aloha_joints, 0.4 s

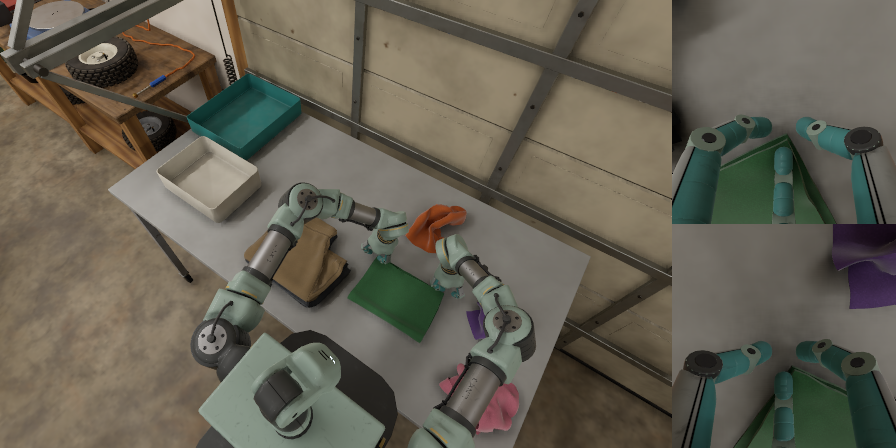R joints 94 10 -118 67 -111 84 29, 618 -103 850, 12 -17 -98, -99 -9 -11, 27, tips 0 -21 146, 18 11 147, -19 10 146. L joints 99 16 -124 77 -108 80 42, 592 155 849, 9 19 -98, 99 7 11, 26, tips 0 21 147, 18 -11 146, -18 -11 147. Torso joints 349. Base. Camera 1 -114 1959, 45 33 -83, 59 -81 0
[1.719, 0.283, -2.171, 1.349, -1.880, 1.390, 0.726, 0.19, 0.000, 0.021, 0.147, 0.018, -0.011, 0.146, -0.018, -0.011, 0.147, 1.643, 0.171, -2.059, 1.170, -1.942, 1.466, 0.501, 0.19, 0.000, -0.021, 0.146, 0.018, 0.011, 0.147, -0.019, 0.010, 0.146, 0.349, 0.000, 0.000, 0.000]

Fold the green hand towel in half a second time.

[1.727, 0.297, -2.166, 1.364, -1.875, 1.376, 0.680, 0.34, 0.000, 0.034, 0.147, 0.030, -0.018, 0.147, -0.030, -0.017, 0.147, 1.661, 0.188, -2.050, 1.234, -1.950, 1.478, 0.582, 0.34, 0.000, -0.034, 0.146, 0.030, 0.017, 0.147, -0.030, 0.017, 0.146, 0.350, 0.000, 0.000, 0.000]
